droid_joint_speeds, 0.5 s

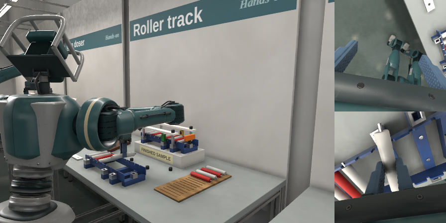R joints 93 36 -95 112 -89 86 -60, 402 -110 97, 0 0 -100, -69 -72 1, 21. L joints 147 68 -115 103 117 -112 53, 363 361 338, 0 -1 -100, 29 -96 1, 110. Torso joints 403. Base. Camera -658 -664 468, 95 29 -13, 29 -96 1

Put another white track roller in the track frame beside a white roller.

[-0.07, -0.37, 0.00, -0.22, -0.04, -0.03, -0.27, 1.00, 0.00, 0.00, 0.00, 0.00, 0.00, 0.00, 0.00, 0.00, 0.000, 0.000, 0.000, 0.000]
